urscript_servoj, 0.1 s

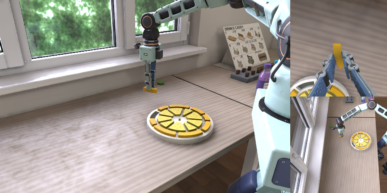R joints -109 -72 -121 71 -61 68 -1, 493 -410 84, 0 0 -100, -15 -99 0, 20. Torso joints 353. Base. Camera 192 501 466, 31 -85 -42, -94 -34 0
servoj([-1.9038, -1.2625, -2.1199, 1.2442, -1.0721, 1.1825, -0.0250])
rq_move(219)
set_torso([0.353])
set_base([0.000, 0.000, 0.0000])

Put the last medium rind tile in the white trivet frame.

servoj([-1.8865, -1.2223, -2.1345, 1.3317, -1.0543, 1.1498, 0.1733])
rq_move(230)
set_base([0.000, 0.000, -0.0002])
